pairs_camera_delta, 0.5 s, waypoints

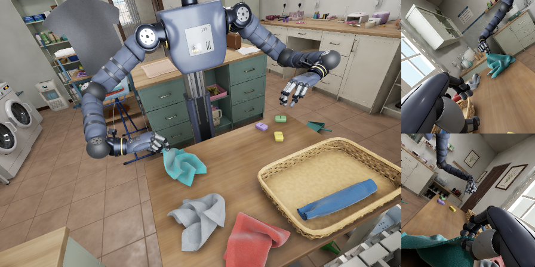R -139 61 720, 68 48 55, 68 -69 -24, 1, tips 16 40 123, 25 57 125, 7 55 125, -10 43 56, -22 42 51. L 347 -121 746, -29 89 35, 82 4 58, 40, tips 15 -19 124, 23 -74 125, 7 -75 125, -10 -40 66, -21 -39 60. Base. Camera 584, -15 -79 -59

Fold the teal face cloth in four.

R: position x=+23 y=-62 z=-44 rotation rx=-1.4 ry=-2.5 rz=+3.7 grip=-1 thumb thumb_x=+2 thumb_y=+22 thumb_z=-10 index index_x=-3 index_y=-12 index_z=-5 middle middle_x=-2 middle_y=-10 middle_z=-6 ring ring_x=+0 ring_y=+0 ring_z=+0 little little_x=+1 little_y=-1 little_z=+0 | L: position x=+0 y=+0 z=+0 grip=+1 thumb thumb_x=+0 thumb_y=+0 thumb_z=+0 middle middle_x=+0 middle_y=+0 middle_z=+0 ring ring_x=+0 ring_y=+0 ring_z=-1 little little_x=+0 little_y=+0 little_z=-1
